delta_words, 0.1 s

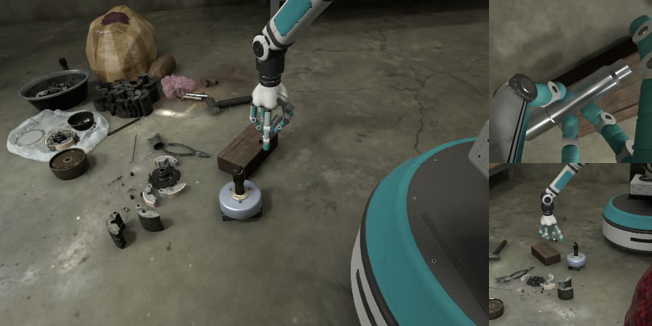R 48 569 789, 0 100 0, -89 0 46, 24, tips 0 -22 146, 89 -29 145, 12 15 147, -12 15 146, -94 -30 144. Camera 686, -3 67 74, 100 5 0

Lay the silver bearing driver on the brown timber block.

R left 20 near 1 cw 3 close 15t500514492i500500500m499488495r500491497l499500500
